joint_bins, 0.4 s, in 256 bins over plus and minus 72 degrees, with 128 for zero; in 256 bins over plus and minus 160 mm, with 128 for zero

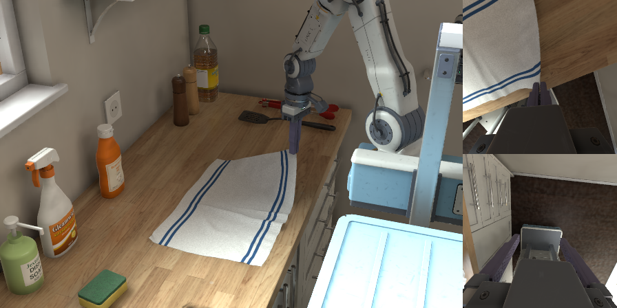R joints -36 22 107 0 52 36, 606 54 1109, 0 0 -100, 0 -100 0, 80. L joints 61 17 135 -4 28 13, 415 451 1031, -3 2 -100, 94 -34 -4, 2. Torso joints 813. Camera -1005 106 1850, 81 30 -50, 34 -94 -2

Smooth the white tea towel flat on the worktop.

128 128 128 128 128 128 255 148 110 131 117 145 137 0 128
